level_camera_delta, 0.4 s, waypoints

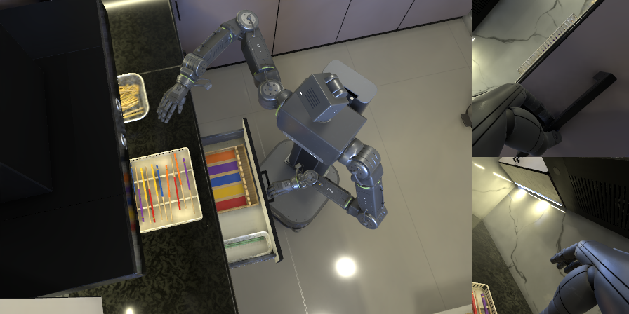R -247 1327 623, -33 77 -55, -39 -64 -66, 81, tips 13 -10 103, 18 89 104, 3 90 105, -11 90 102, -24 88 86. L 137 1770 450, -53 84 -14, 81 55 19, 0, tips 11 -34 104, 15 -45 105, 3 -45 105, -11 -47 102, -24 -49 92. Base. Camera 1847, -1 94 33, 100 1 0

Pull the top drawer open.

R501500500500500500500t500500500i500500500m500500500r500500500l500500500 L576501521501500500500t505477489i502512495m501507496r501505498l502502500 B500500500
